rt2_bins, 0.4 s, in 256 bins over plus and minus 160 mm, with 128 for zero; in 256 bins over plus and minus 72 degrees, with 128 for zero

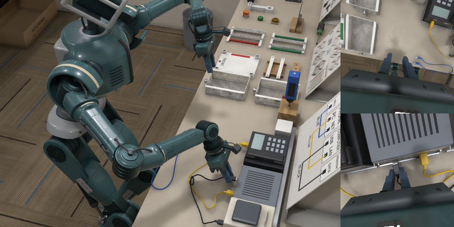R 569 -152 33, 42 0 -91, 0 -100 0, 15. L 405 201 233, 25 0 -97, 0 -100 0, 30. Base. Camera 753 -1365 1293, -24 74 -63, 95 31 0

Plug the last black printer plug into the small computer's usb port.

0 137 128 128 128 128 128 254 128 128 128 128 128 128 186 128 128 128
